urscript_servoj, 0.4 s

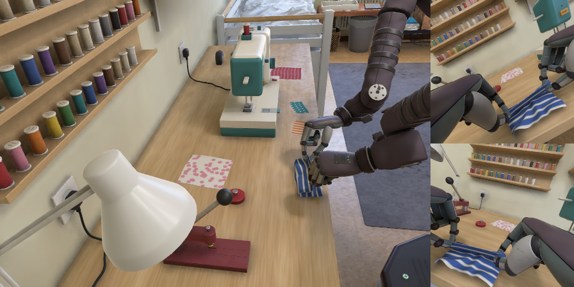R joints 17 44 30 126 5 -44 -19, 608 -39 45, 35 46 -82, 92 0 39, 0, tips 14 34 140, 15 45 142, 7 38 65, -9 37 58, -23 36 52. L joints 15 39 31 128 25 -48 -40, 593 81 48, 38 -20 -90, -92 0 -39, 0, tips 14 -36 140, 15 -46 142, 7 -37 65, -9 -36 58, -23 -35 52. Torso joints 462. Camera 677 841 674, 20 -81 -55, -98 -19 -8
servoj([0.2979, 0.7597, 0.5188, 2.2039, 0.0862, -0.7654, -0.3248]) # right
rq_move(255) # right
set_thumb([0.014, 0.034, 0.140]) # right
set_index([0.015, 0.045, 0.142]) # right
set_middle([0.007, 0.038, 0.065]) # right
set_ring([-0.009, 0.037, 0.058]) # right
set_little([-0.023, 0.036, 0.052]) # right
servoj([0.2621, 0.6879, 0.5394, 2.2277, 0.4406, -0.8452, -0.6952]) # left
rq_move(255) # left
set_thumb([0.014, -0.036, 0.140]) # left
set_index([0.015, -0.046, 0.142]) # left
set_middle([0.007, -0.037, 0.065]) # left
set_ring([-0.009, -0.036, 0.058]) # left
set_little([-0.023, -0.035, 0.052]) # left
set_torso([0.462])

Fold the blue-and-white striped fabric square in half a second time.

servoj([0.3423, 0.8213, 0.5282, 2.2734, -0.0356, -0.9456, -0.3245]) # right
rq_move(254) # right
set_thumb([0.016, 0.046, 0.137]) # right
set_index([0.017, 0.033, 0.137]) # right
servoj([0.2959, 0.7548, 0.5522, 2.3182, 0.2841, -1.0511, -0.6229]) # left
set_thumb([0.016, -0.047, 0.137]) # left
set_index([0.017, -0.034, 0.136]) # left
set_middle([0.007, -0.037, 0.066]) # left
